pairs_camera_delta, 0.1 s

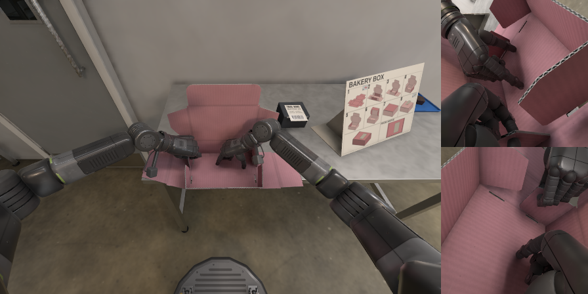R 38 70 705, 0 64 77, -99 -13 10, 63, tips 16 -7 123, 15 98 126, 6 44 74, -10 41 66, -22 39 60. L -114 41 690, 1 34 94, -100 9 -2, 0, tips 16 -36 106, 20 -50 106, 6 -45 63, -10 -43 56, -22 -42 51. Base. Head 0 48. Camera 1397, 0 -65 -76

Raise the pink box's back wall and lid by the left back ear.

R: position x=+10 y=-25 z=-40 rotation rx=-0.4 ry=+0.5 rz=-0.2 grip=-2 thumb thumb_x=+3 thumb_y=-2 thumb_z=+0 index index_x=+2 index_y=-7 index_z=+1 middle middle_x=+0 middle_y=+0 middle_z=+0 ring ring_x=+0 ring_y=+0 ring_z=+0 little little_x=+0 little_y=+0 little_z=+0 | L: position x=-4 y=+4 z=+10 rotation rx=-0.4 ry=-0.6 rz=+0.0 thumb thumb_x=+6 thumb_y=-23 thumb_z=-16 index index_x=+5 index_y=+20 index_z=-16 middle middle_x=+0 middle_y=+0 middle_z=+1 ring ring_x=+0 ring_y=+0 ring_z=+0 little little_x=+0 little_y=+0 little_z=+0 | base forward=+0 left=+0 turn_left=+0.0 | head pan=-0.1 tilt=-0.1
